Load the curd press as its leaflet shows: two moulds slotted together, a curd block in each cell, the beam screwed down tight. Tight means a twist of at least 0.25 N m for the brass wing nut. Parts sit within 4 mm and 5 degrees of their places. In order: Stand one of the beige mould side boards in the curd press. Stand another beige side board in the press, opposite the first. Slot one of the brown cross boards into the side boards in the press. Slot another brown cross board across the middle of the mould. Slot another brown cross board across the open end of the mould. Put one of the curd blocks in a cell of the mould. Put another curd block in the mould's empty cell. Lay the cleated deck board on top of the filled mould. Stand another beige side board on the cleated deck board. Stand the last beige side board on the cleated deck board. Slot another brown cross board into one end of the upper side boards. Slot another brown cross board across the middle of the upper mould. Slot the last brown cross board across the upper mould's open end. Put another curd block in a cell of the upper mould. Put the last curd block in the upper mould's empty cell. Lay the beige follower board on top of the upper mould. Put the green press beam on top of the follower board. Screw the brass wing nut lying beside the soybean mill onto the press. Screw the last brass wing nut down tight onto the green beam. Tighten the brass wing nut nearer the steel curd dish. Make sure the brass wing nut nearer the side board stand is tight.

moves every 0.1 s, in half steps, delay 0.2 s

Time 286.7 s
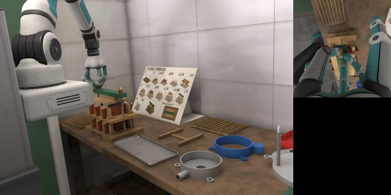C512 R432551581500600500592500462011t500484646i599468640m508509645r497513648l399467640e421426500

R499496496t500509495i501500500m495494496r505489494
Rt500499500i504499498m499500500r499500500l499500500
Rm500501500l499500500
R499494496m500501500r499500500
Rt500500499m500500499r499500499
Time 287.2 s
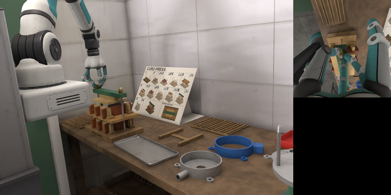C512 R432551581500600500592500462013t500483646i595469643m509510645r497514649l401468640e421426500

R499494498t500499499m501501499r499501499
R499488498t500494500i504499497m503505500r495503499l497499498
R499480496t500490501i510497493m505508501r489508498l495498496
R499470496t500488501i512496491m507511502r485512497l490497492
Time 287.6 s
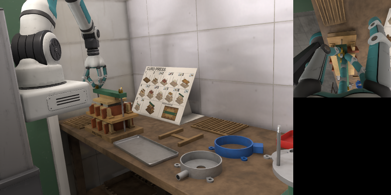C512 R432550581500600500593500462017t500481646i597469642m510511645r496516649l400468640e421426499

R499462496t500488500i510496492m507511501r483514496
R501472498t500493500i507497494r487509498l492498494
R501488498t500498500i505498496m503505500r496502501l496499497
Rt500501500r502497502l496498496
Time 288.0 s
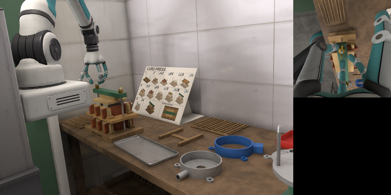C512 R432544580500600500593500462043t500469647i608465634m516521647r483526645l394466635e421424496

Rt500502500l497499497
R501498498500498500500l497499497
R499498498500478500500
R499496496500450500500
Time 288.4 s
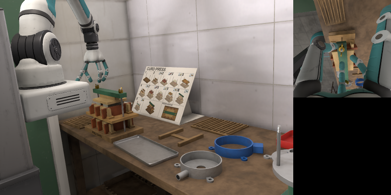C512 R432543581500600500593500462051t500466647i613463629m519526647r479528646l390464632e421424496

R499496496502426501500l497499497
R501496496502408501500
R501496498500400500500
R499496498500398500500
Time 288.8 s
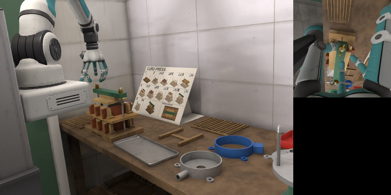C512 R432543581500600500599500487049t500467647i613463629m519526647r480526646l389464631e420424496

R499496498500396500500
R499496496501396498500
R499496496501398498500
R499496496500398500500
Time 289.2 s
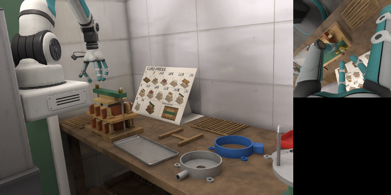C512 R432542581500600500575500566049t500467647i613463629m519526647r481526646l389464631e421424496

R501496498500398500500
R501496498500398500500
R499496496500398500500
R499496496500398500500
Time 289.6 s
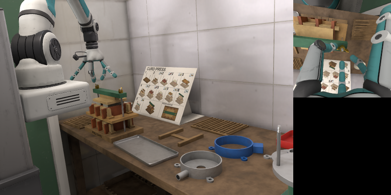C512 R432542580500600500507500600049t500467647i613463629m519526647r481526646l389464631e420424495

R499496496500398500500
R499496498501396498500
R499496498501396498500
R499496496500398500500
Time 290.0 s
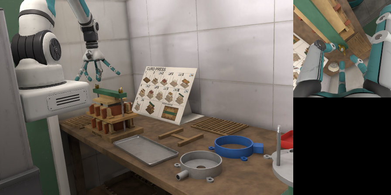C512 R431542580500600500435500576049t500467647i613463629m519526647r481526646l389464631e420424495

R499496496500398500500
R499496496500398500500
R499498498500406500500
R501500498500418500500
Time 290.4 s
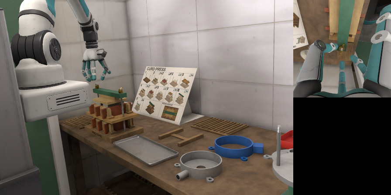C512 R431541580500600500402500518049t500467647i613463629m519526647r481526646l389464631e420423495

R501506496500442500500
R499512496502466501500
R499510496502484501500
R501502498500494500500
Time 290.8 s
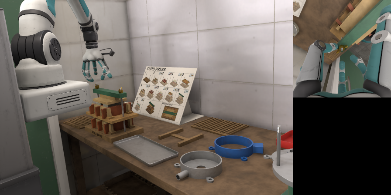C512 R431542580500600500413500450049t500467647i613463629m519526647r481526646l389464631e420424495

hold
hold
hold
hold
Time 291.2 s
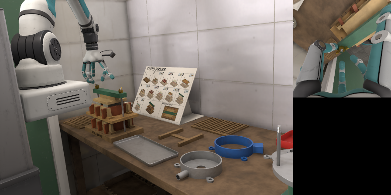C512 R431543580500600500417500444049t500467647i613463629m519526647r481526646l389464631e420424496

R499498496
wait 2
R501504498500510500500
R502512499500518500500
R502522499500516500500
R501526498
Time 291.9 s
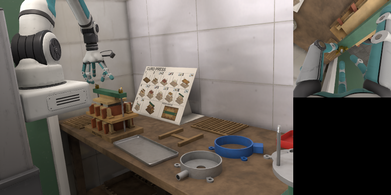C512 R431544580500600500415500448049t500467647i613463629m519526647r481526646l389464631e420424496

R499524498501504498500
R499518498
R499508496502500501500
R501502496
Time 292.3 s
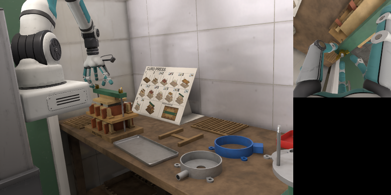C512 R431550581500600500412500453049t500467647i613463629m519526647r481526646l389464631e421426499

hold
hold
R499498498500504500500t500502500m499499500l498499498
R499498498500508500500t500505500m497496500r502497500
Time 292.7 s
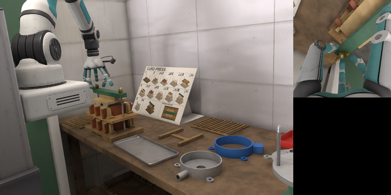C512 R432551580500600500412500453049t500467647i613463629m519526647r481526646l389464631e421426499

R499498498500510500500t500505500
R501498498500512500500t500505500m497496500r503497500
R501498496500516500500t500505500m497496500r503497500
R501498496500518500500t500505500m497496500r503497500
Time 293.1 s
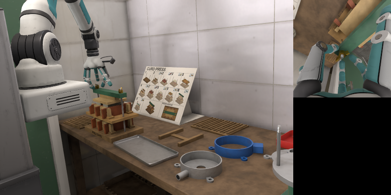C512 R431551581500600500409500459041t500472647i613463629m517523647r482524646l388463630e421426500

R499496498500520500500t500505500m497496500r502497500
R499496498500524500500t500505500m497496500r502496500
R501498498500536500500t500505500m497496500r502496500
R501498496500548500500t500505500m497496500r502496500
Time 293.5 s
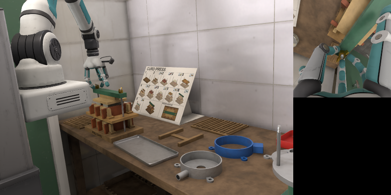C512 R431551581500600500404500472031t500478647i613463629m514519647r485521646l387463629e421426500

R501498496500554500500t500505500m497495500r503497500
R499498496500556500500t500505500m497495500r503497500
R499498498500556500500m496495500r503496500
R501498498500554500500t500500499m499500499r502494499
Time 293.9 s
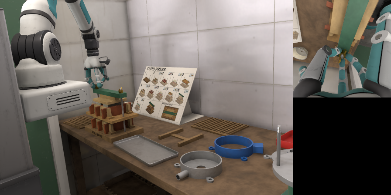C512 R431551580500600500400500508021t500484647i613463629m510514647r488518647l387463629e421426500

R501500498502554501500r502493499
R501500498502556501500r501491499
R503498497500556500500
R503498497498556499500r499489499
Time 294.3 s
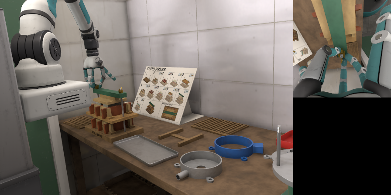C512 R431551581500600501412499548020t500482647i613463629m509513647r494520648l387463629e421426500

R504500495498556499500r498487499
R502500494500556500500
R502500492500556500500t500503499r497485498
R500500492500556500500r498483500
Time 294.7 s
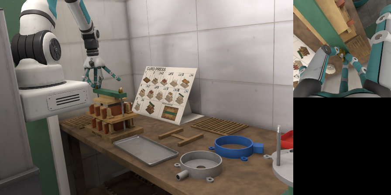C512 R431551581500600500439500579022t500481648i613463629m511513647r500521649l387463629e421426500

R500500492498556499500r497482500
R499502489498554501500t500515493i499501501m492493496r499478491l501501501
R497502489498542501500t500524486i496502504m487486490r504469482l504501504
R494500490498528499500t500530480i493502506m486481485r512463474l507502506
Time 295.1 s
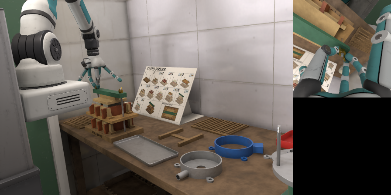C512 R432550582500600501476499597023t500480648i613463629m511512646r501523653l387463629e421426499

R496498491500522500500t500528481m488482486r512463475l508502506
R496498491499520502500i494502505m490482487l506502505
R496498491498518501500i494502505r510464477l506502505
R496496493498520499500i494502505l506502504
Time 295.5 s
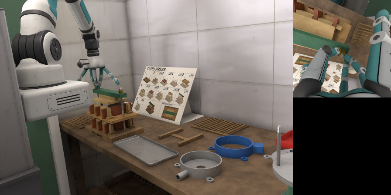C512 R432551581500600501495499600018t500483647i607465635m506511645r500522651l394465635e421426499

R496498493500534500500i496501503r509465478l503501502
R496498493499548502500l502501501
R496498493499554502500l503501502
R496496493500556500500
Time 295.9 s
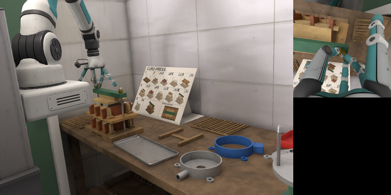C512 R432551581500600501519499598017t500483647i600467640m506511645r500521650l401467640e421426500

R494496492500556500500m491481487l504502502
R493496494499554502500r507465479l502501501
R498498499500482500500m487482486r502463481l502501501
Rr499462482l503501502
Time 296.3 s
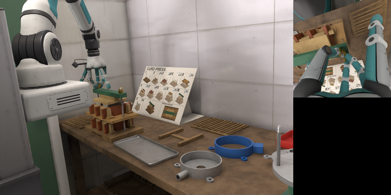C512 R432551581501600500552499585019t500484647i600467640m509511645r504522649l404469642e421426499

hold
R497498495
hold
Rt500516491m493490493r506480491l500500499
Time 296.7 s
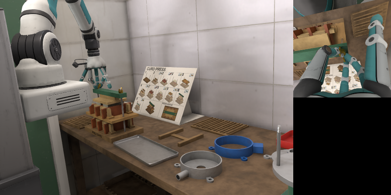C512 R432551581501600500545499589018t500483647i600467640m508510645r502521649l408470644e421426500

R497496495t500502499m499499499r500498499l499500500
Rt500499500m500501500r499500500
R497496497
R497494497t500499499m500500499r499499499l501500500
Rm501500499r499499499l500500499
R497490497t500496499m503503499r497501499l500500499
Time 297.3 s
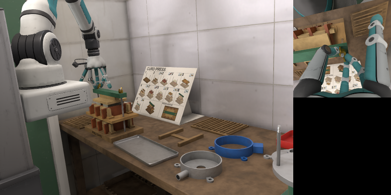C512 R432551581501600500545499589023t500481647i600467640m509512646r502524650l406470644e421426500

R497482497t500492500i506498495m505506501r491501498l490497493
R499472498t500488500i509497493m508510501r487504497l487496492
R499464498t500486499i507498495m508511501r481502495l487496491
R501466496t500486499m506509501r484504496l489496491
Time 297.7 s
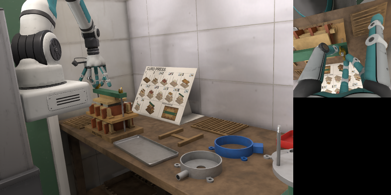C512 R432549581501600500545499589032t500475647i602467639m512516646r496526649l403469641e421426499

R501482496t500496500i505499496r491501500l492497493
R501494498t500503501i506498495r498500502
Rt500506500r501498502l497499497
Rt500504500
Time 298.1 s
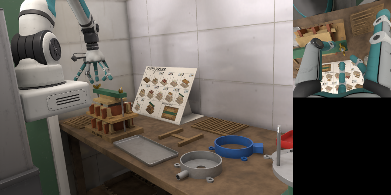C512 R432543581500600500545499589054t500462646i609465633m519526647r479529645l389464631e421424496

R505494489500492500500i502499498
R514490473500474500500
R526484453500452500500
R538476432500430500500i501500499
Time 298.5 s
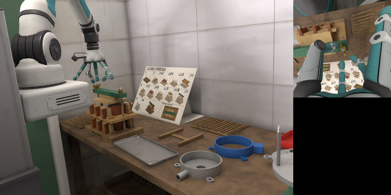C512 R433543580500600500543500590050t500467647i611464631m519526647r480527647l388464629e421424496

R546472419500418500500
R546472418500414500500
R548474420501412498500i502500498
R549478422499414498500i502499498
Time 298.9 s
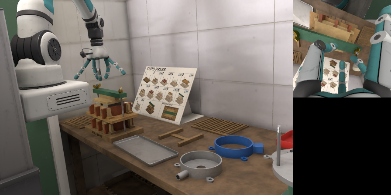C512 R442538565500600501488499599049t500467647i611464631m519526647r481527647l388464629e422419484

R549484424498416499500
R549498431498418499500
R552514436499418498500i501500499
R554524443499422498500
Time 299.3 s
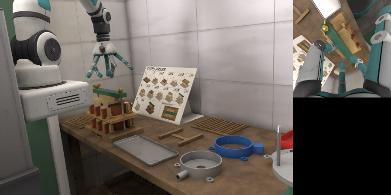C512 R452534549499600501431499572049t500467647i612463630m519526647r481527647l388464629e421415471

R552530448498428499500
R540532462500444500500
R523528477501468498500i502499498
R509518490501486498500
